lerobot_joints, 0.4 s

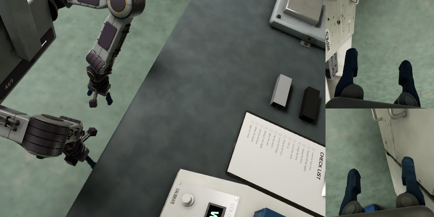R joints 102 -1 29 116 32 25 -75, 304 -117 224, 25 0 -97, 97 0 25, 72. L joints 114 1 33 129 30 9 -72, 242 120 276, 0 0 -100, -100 0 0, 72. Torso joints 311. Base. Camera 555 -378 1303, -6 48 -87, 91 39 15
{"right_j1.pos": 101.8, "right_j2.pos": -1.4, "right_j3.pos": 29.0, "right_j4.pos": 115.6, "right_j5.pos": 32.3, "right_j6.pos": 24.7, "right_j7.pos": -75.2, "right_grip.pos": 100, "left_j1.pos": 113.9, "left_j2.pos": 1.4, "left_j3.pos": 32.5, "left_j4.pos": 128.8, "left_j5.pos": 30.3, "left_j6.pos": 9.3, "left_j7.pos": -71.5, "left_grip.pos": 100, "t1.pos": 311.4, "forward.pos": 0.0, "left.pos": 0.0, "turn_left.pos": 0.0}

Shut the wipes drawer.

{"done": true}
